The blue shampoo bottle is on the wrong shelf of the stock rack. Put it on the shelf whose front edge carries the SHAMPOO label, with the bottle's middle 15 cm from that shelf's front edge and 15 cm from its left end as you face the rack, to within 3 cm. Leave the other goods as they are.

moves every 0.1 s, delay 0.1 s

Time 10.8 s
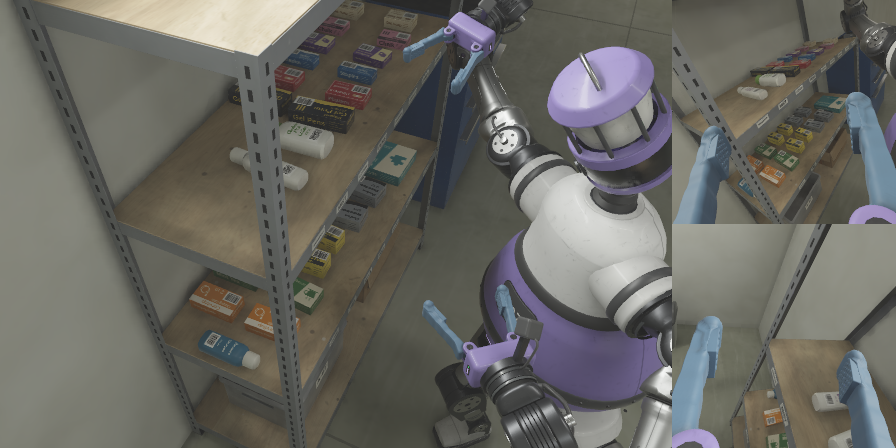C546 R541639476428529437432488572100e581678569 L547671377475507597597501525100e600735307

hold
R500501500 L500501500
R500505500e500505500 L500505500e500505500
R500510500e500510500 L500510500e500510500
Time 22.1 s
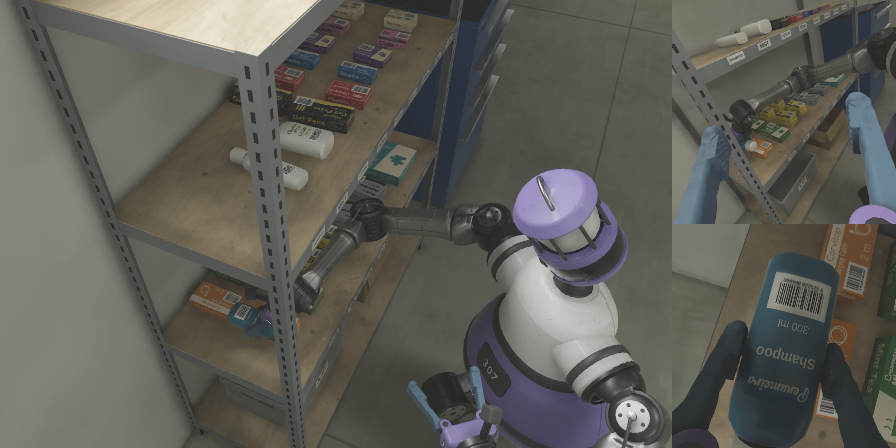C546 R450817465446581520538502592062e523778520 L547730377475507597597501525100e600794307

R553495489
R552502483502501498500e499500498
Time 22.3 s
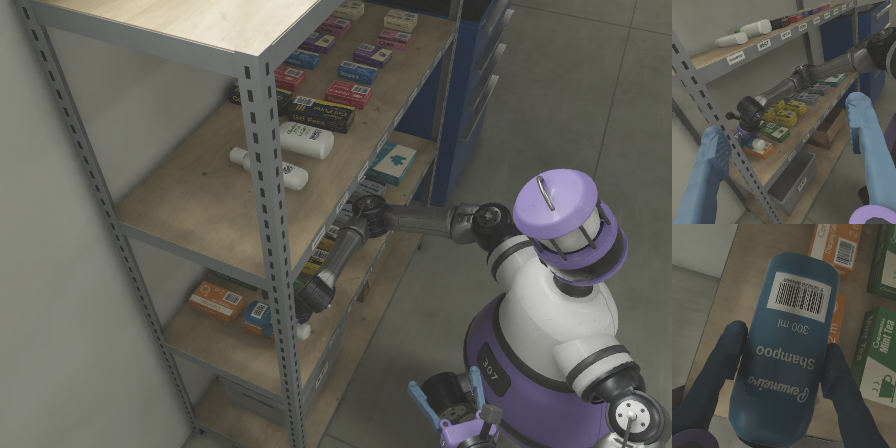C546 R462815463447582522540501592062e524778523 L547730377475507597597501525100e600794307

R550506479502501498500e494491494
R548509474e490487486
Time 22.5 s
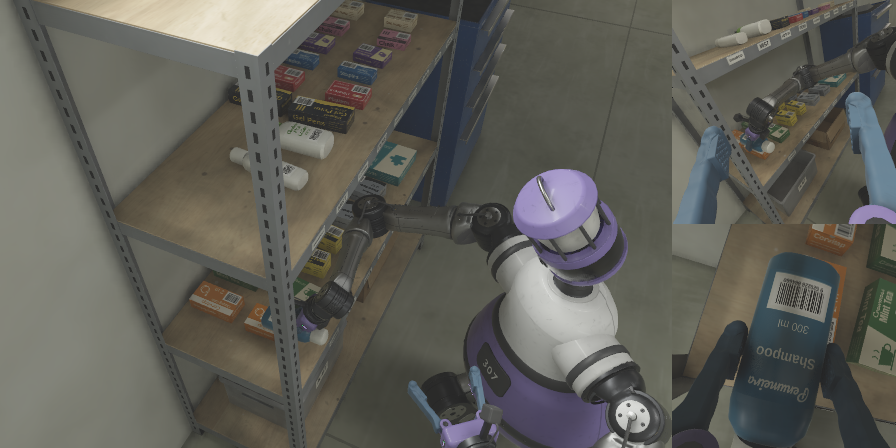C546 R473816459448582524540499592062e525778523 L547730377475507597597501525100e600794307

R546512472e488486480
R544514470501500499500e486486472
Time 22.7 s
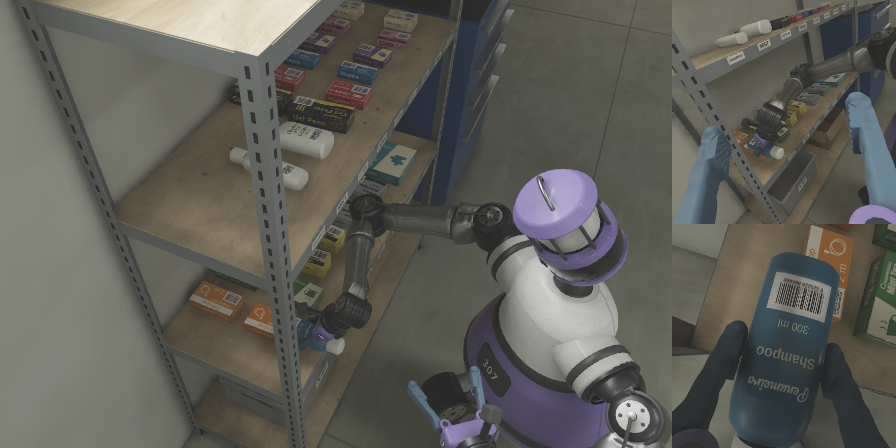C546 R483818454448582524541499591062e523775521 L547730377475507597597501525100e600794307

R543515468e486488466
R542514466501499500500e486486459
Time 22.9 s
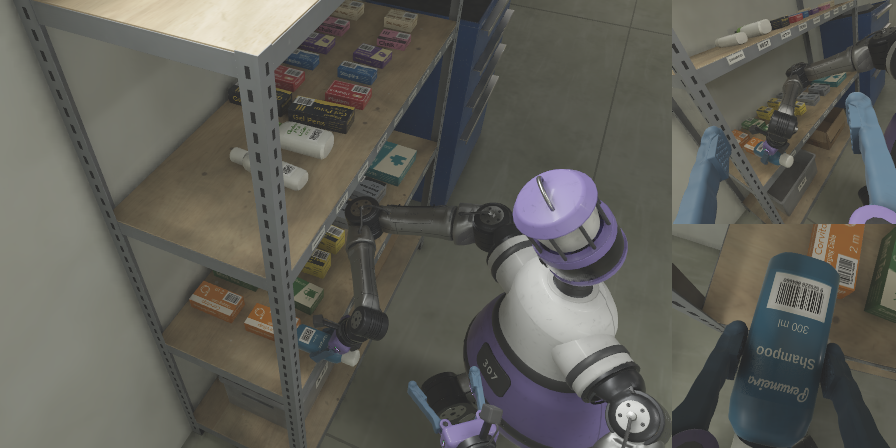C546 R493821447448582525541498591062e520773515 L547730377475507597597501525100e600794307

R541512466e488485453
R540508465501499501500e490481449
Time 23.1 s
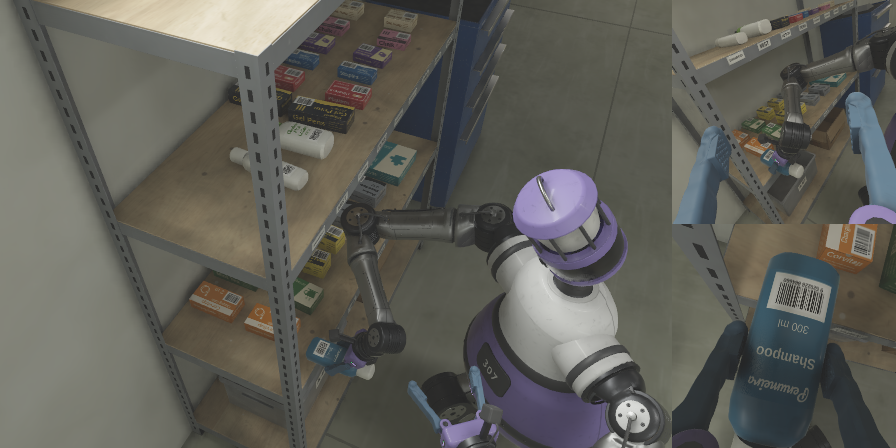C546 R502825439448581525540497592062e517770506 L547730377475507597597501525100e600794307

R539503464501498502500e494478443
R538493465502498503500e499472439
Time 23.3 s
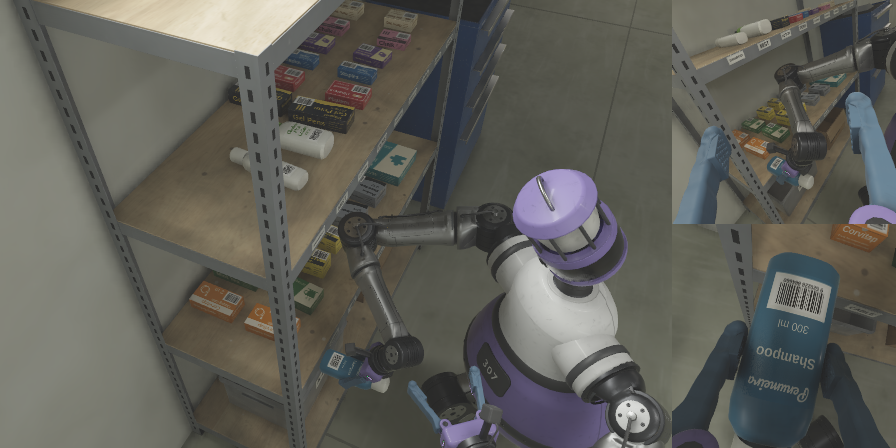C546 R511826432446580525539497592062e514766495 L547730377475507597597501525100e600794307

R535482468502499504500e504464440
R529467475502499505500e509453450
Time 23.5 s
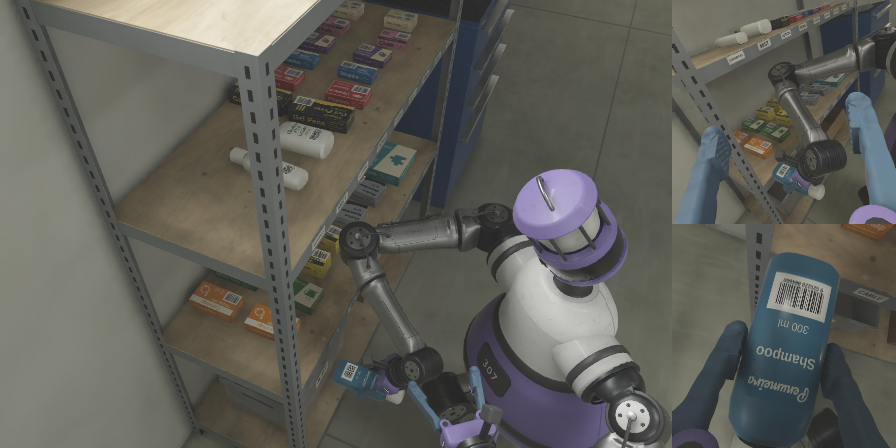C546 R519824424444578526538497592062e514760481 L547730377475507597597501525100e600794307

R522456482502499505500e513444462
R515449490502499505500e517436475
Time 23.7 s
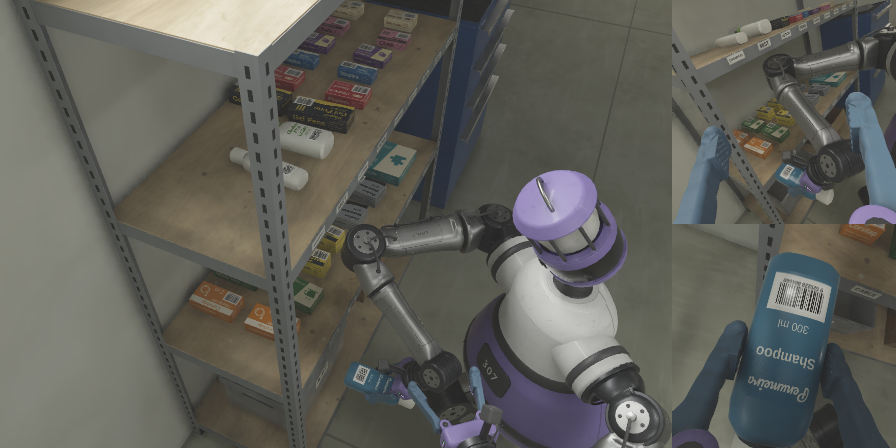C546 R525816419440576526537497593062e516750470 L547730377475507597597501525100e600794307

R510446496502499505500e521431487
R505445500501500505500e526432496
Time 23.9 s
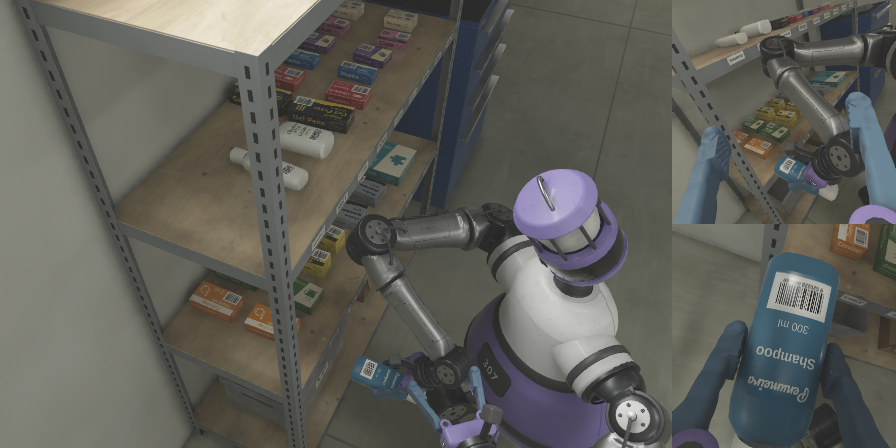C546 R528805417437573527537498593062e520736463 L547730377475507597597501525100e600794307

R502444502501500505500e531432504
R499444505502500504500e535435512
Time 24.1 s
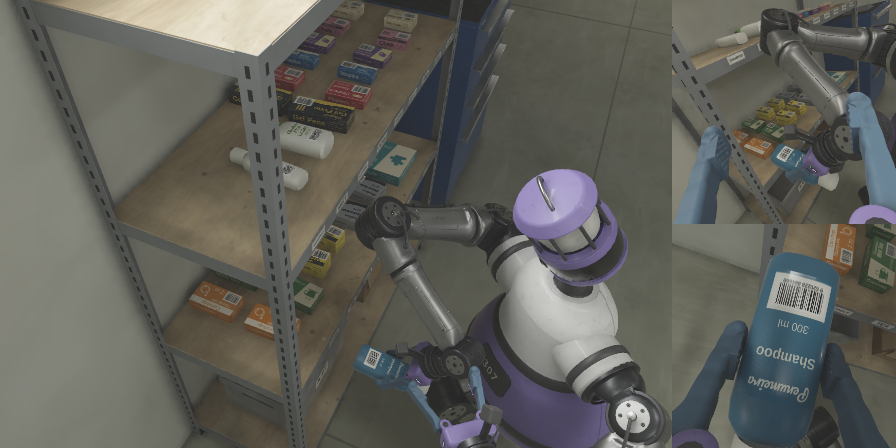C546 R529793418434570527537499593062e525721462 L547730377475507597597501525100e600794307

R496445507501500504500e532447519
R494446509501500504500e529457525
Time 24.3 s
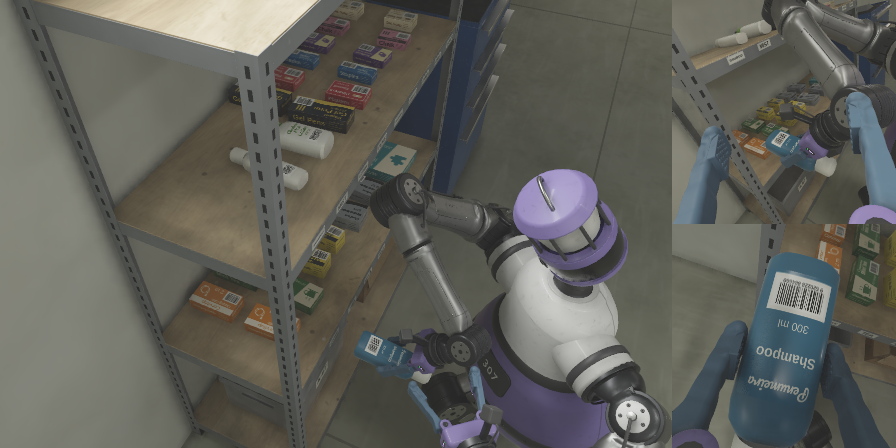C546 R528781419432567528537498593062e533707465 L547730377475507597597501525100e600794307

R492446511501500503500e527464528
R491447512501501503500e521473531
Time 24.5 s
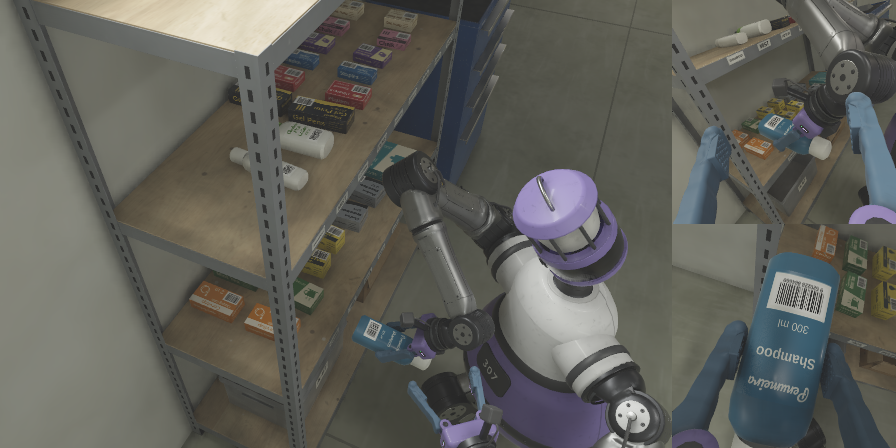C546 R527769421430565528536499593062e539697470 L547730377475507597597501525100e600794307

R489448513500501503500e514482532
R486449515500500503500e511487533
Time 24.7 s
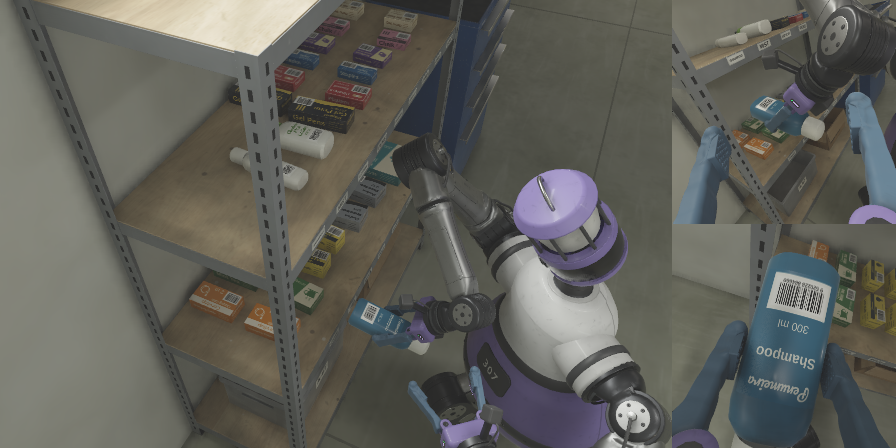C546 R525757424429564529537499593062e544691477 L547730377475507597597501525100e600794307

R484449516500500503500
R483452517500500503500
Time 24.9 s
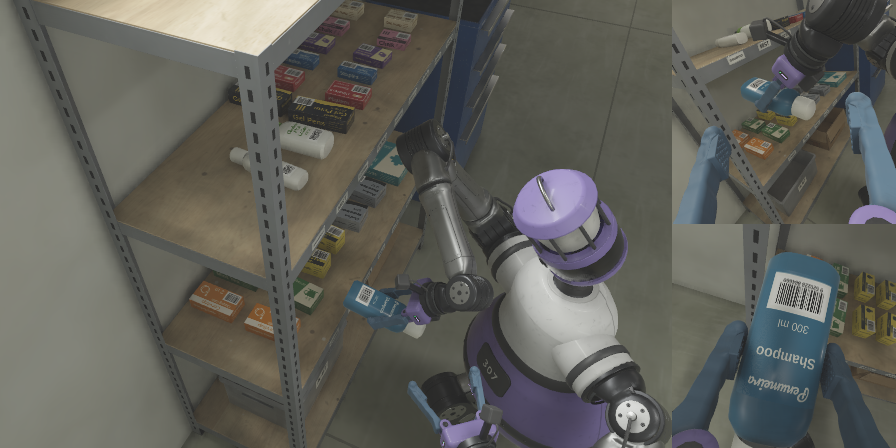C546 R521746427427563529537500593062e546688485 L547730377475507597597501525100e600794307

R480453518
R477455520
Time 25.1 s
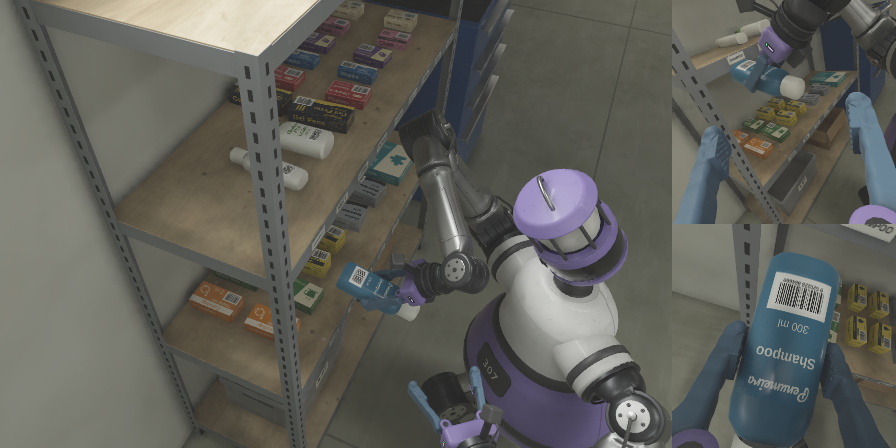C546 R517736431426561528537501593062e548686492 L547730377475507597597501525100e600794307

R475457522499500501500
R471461523498500501500
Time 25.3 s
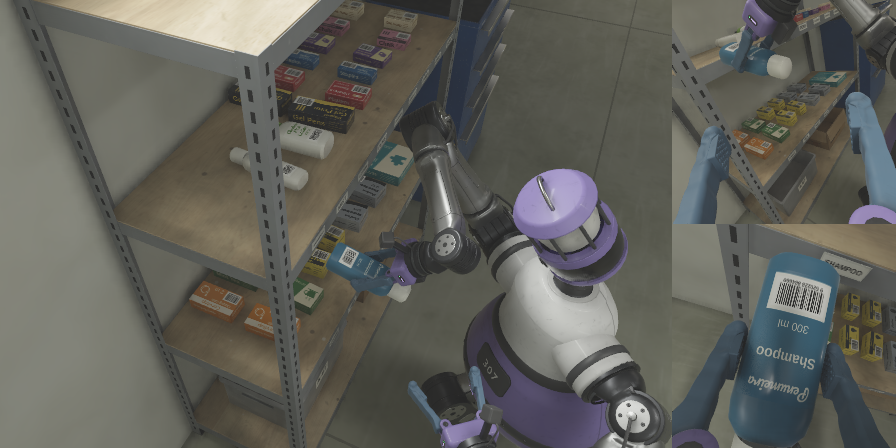C546 R512726436426561528537501593062e549686499 L547730377475507597597501525100e600794307

R468465525498501500500e503504524
R465470526498500498500e501506521
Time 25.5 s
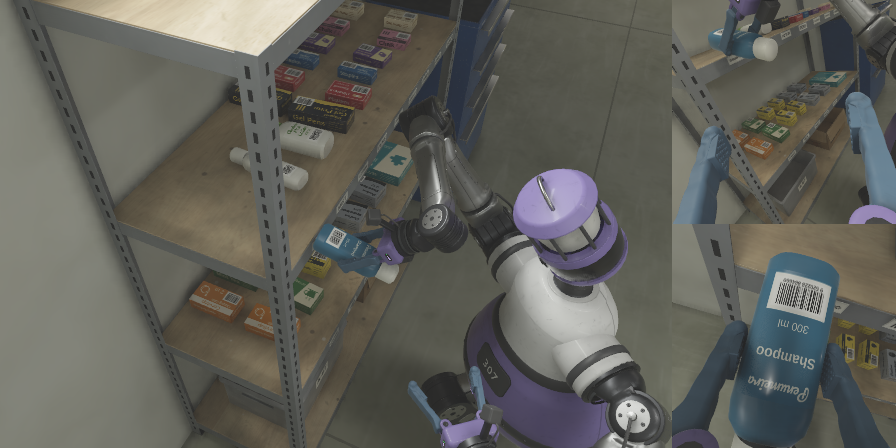C546 R505718441427562527537503593062e549687505 L547730377475507597597501525100e600794307

R463474527498500497500e497508519
R460480528497500497500e494510516
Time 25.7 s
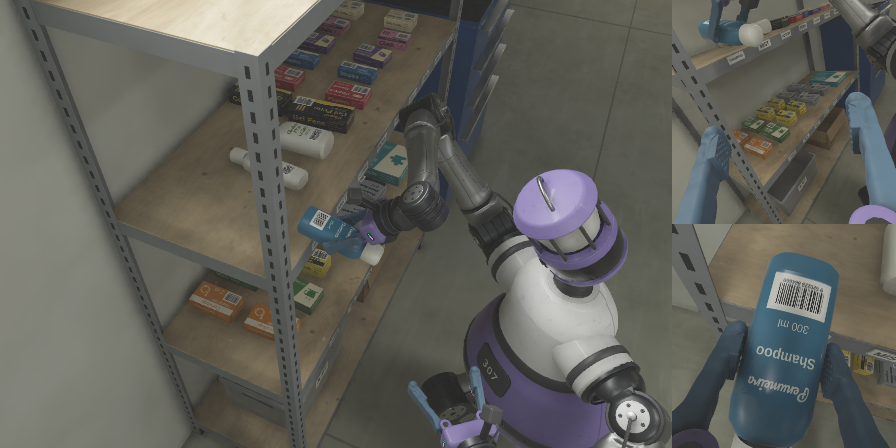C546 R497711447428564526537504593062e550689510 L547730377475507597597501525100e600794307

R458485528497500496500e492511514
R457491528497500495500e490512511
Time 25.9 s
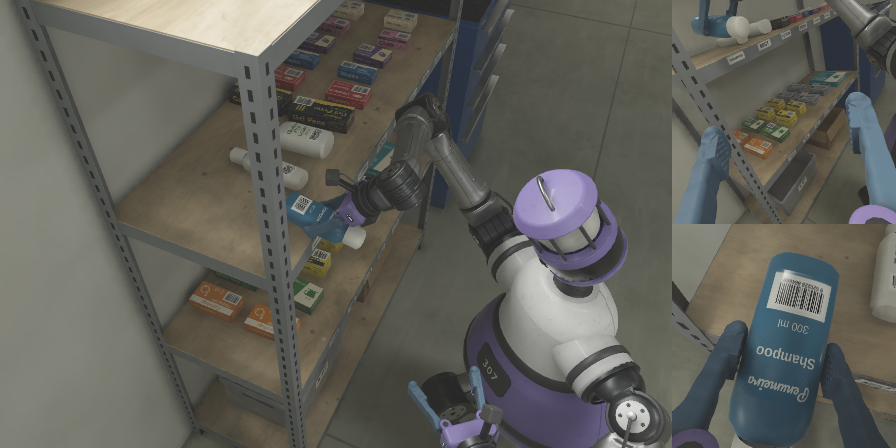C546 R488707454430567525537504593062e548691513 L547730377475507597597501525100e600794307

R457496528497500495500e490512508
R459502526497500495500e489512505
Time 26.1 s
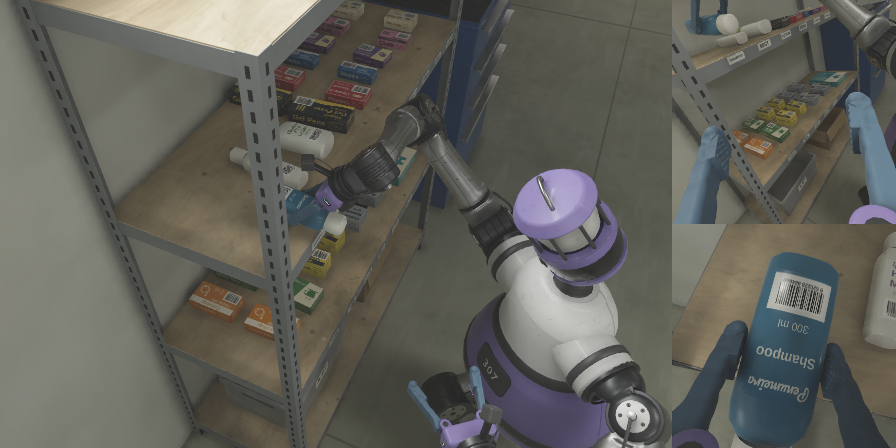C546 R478706460433571523538505593062e546693516 L547730377475507597597501525100e600794307

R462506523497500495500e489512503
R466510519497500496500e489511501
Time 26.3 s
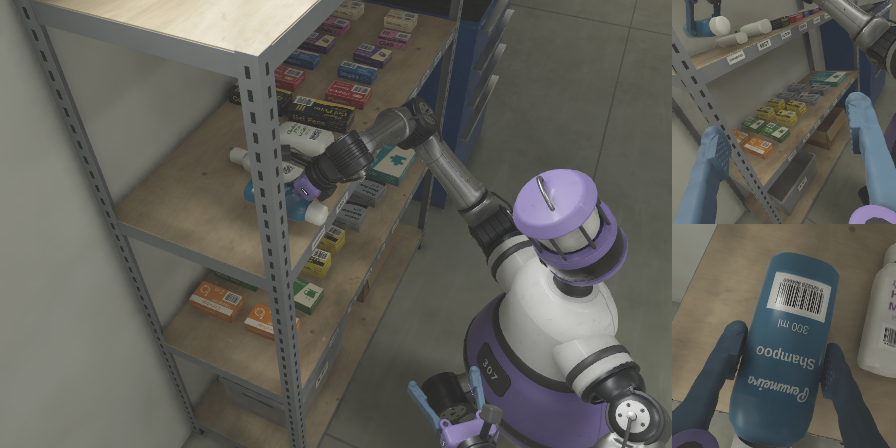C546 R469707466437574521538505592062e543696517 L547730377475507597597501525100e600794307

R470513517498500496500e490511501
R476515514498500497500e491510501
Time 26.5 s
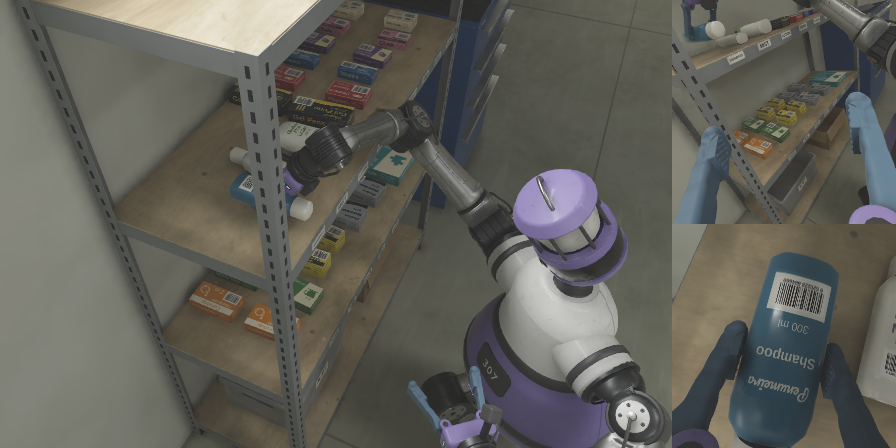C546 R462710470439577520538506592062e541699517 L547730377475507597597501525100e600794307

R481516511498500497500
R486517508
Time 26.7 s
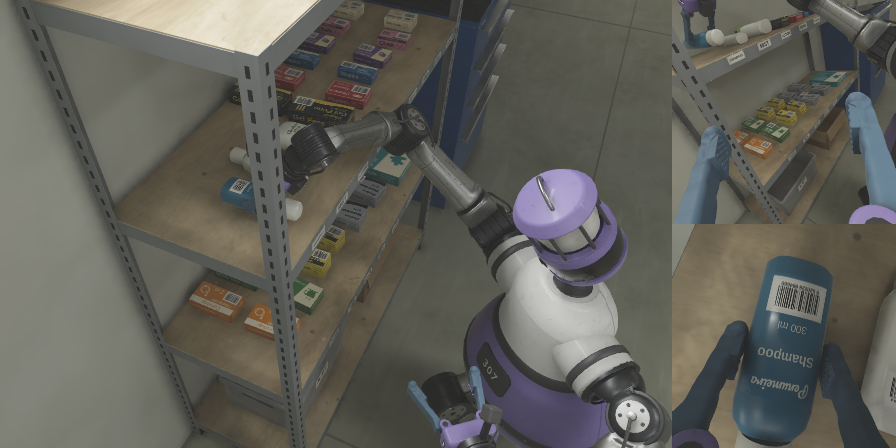C546 R456713473441579519538507592054e539701517 L547730377475507597597501525100e600794307

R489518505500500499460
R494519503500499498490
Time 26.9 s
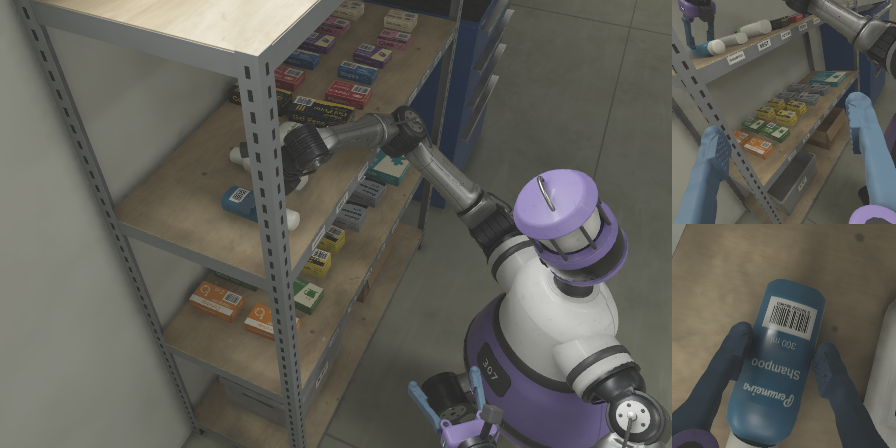C546 R454715475442579518538507592055e537703518 L547730377475507597597501525100e600794307

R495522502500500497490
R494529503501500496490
